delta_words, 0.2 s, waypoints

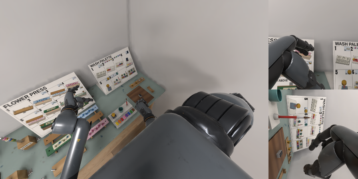R 66 585 328, 29 51 81, -81 -32 50, 21, tips 17 21 123, 26 72 125, 6 44 75, -13 40 66. L -306 461 319, 24 65 73, 79 30 -53, 96, tips 17 13 122, 29 -106 123, 6 -107 125, -18 -107 121. Base. Camera 1534, 0 79 61, 100 0 0

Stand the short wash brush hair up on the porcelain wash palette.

done
